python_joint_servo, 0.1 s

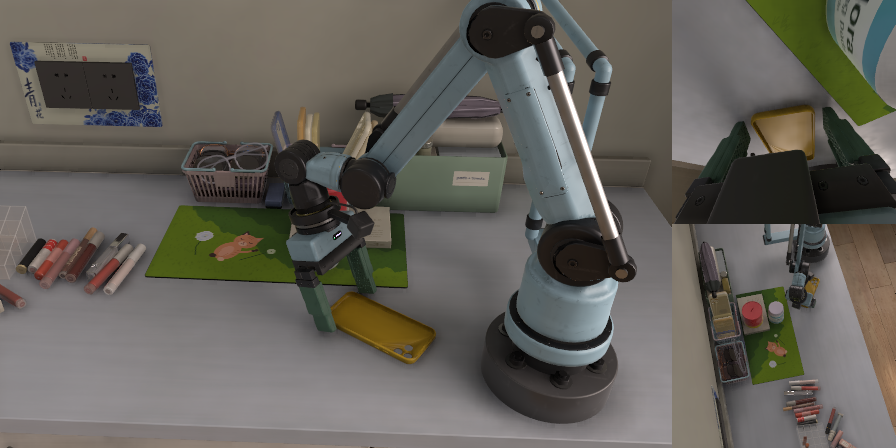R joints 25 29 148 4 112 10, 255 -104 17, -31 21 -93, -56 -83 0, 89. Camera 247 570 604, 3 -83 -56, -100 -4 1
arm.servo_j([0.432, 0.507, 2.586, 0.063, 1.947, 0.168])
arm.gripper.move(0.089)

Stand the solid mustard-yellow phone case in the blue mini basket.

arm.gripper.move(0.068)
